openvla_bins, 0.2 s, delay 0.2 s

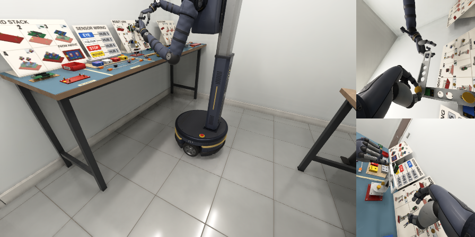R -319 -895 1394, -24 87 44, -86 2 -51, 33, tips 15 23 124, 24 71 125, 6 71 125, -10 40 66, -22 39 59. L -356 -754 1223, -88 -27 40, -35 93 -15, 6, tips 14 -31 124, 16 -60 124, 6 -44 70, -10 -40 62, -21 -39 56. Base. Camera 1127, 2 -83 -55

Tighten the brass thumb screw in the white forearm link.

128 128 128 128 128 128 88 128 128 128 128 128 128 128 128 128 128 128 128 128 128 128 128 127 129 118 125 134 0 128 131 129 128 125 129 128 128 127 128 128 127 128 128 127 128 128 128
